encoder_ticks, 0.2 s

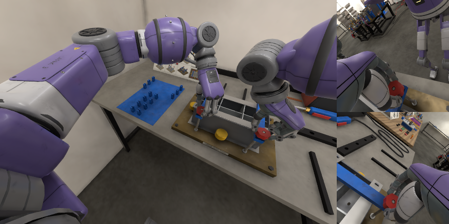R joints 145 15 -117 98 99 -103 160, 494 -102 146, 2 -1 -100, 7 -100 1, 27, tips 15 24 124, 24 65 125, 6 68 125, -10 43 56. L joints 124 34 -92 80 130 -89 -86, 491 92 146, 0 0 -100, 66 75 0, 28, tips 15 -25 124, 24 -68 126, 6 -67 125, -11 -43 56. Torso joints 378. Base. Camera 172 42 436, 60 36 -71, 52 -85 0
3703,2217,712,3160,3175,875,3869,27,15,24,124,24,65,125,6,68,125,-10,43,56,3460,2440,1004,2958,3527,1040,1068,28,15,-25,124,24,-68,126,6,-67,125,-11,-43,56,378,0,0,2048

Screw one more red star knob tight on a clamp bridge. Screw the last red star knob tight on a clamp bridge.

3707,2224,715,3180,3165,881,3847,13,15,29,123,24,63,125,6,65,124,-10,43,56,3460,2453,1005,2974,3525,1059,1093,13,16,-30,123,24,-64,125,6,-65,124,-10,-42,56,378,0,0,2048
